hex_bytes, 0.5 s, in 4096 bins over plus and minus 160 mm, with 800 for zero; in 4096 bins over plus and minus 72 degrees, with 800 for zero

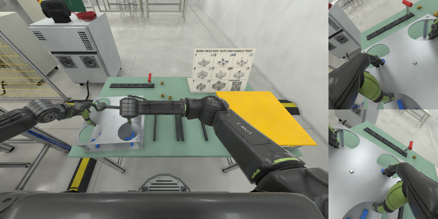R -180 487 341, -19 98 -2, -7 1 100, 74, tips 15 3 124, 23 93 126, 6 91 125, -10 43 56, -22 42 51. L -361 489 331, 21 98 -1, 7 -2 -100, 74, tips 14 -3 125, 23 -93 126, 6 -91 125, -10 -43 56, -22 -42 51. Base. Head 0 52. Camera 591, 0 79 62, 100 0 0

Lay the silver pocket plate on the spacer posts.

7F380783A80080080061A8008008008008008008008008008008008008008008007ED800834800800800625800800800800800800800800800800800800800800800800800800800800
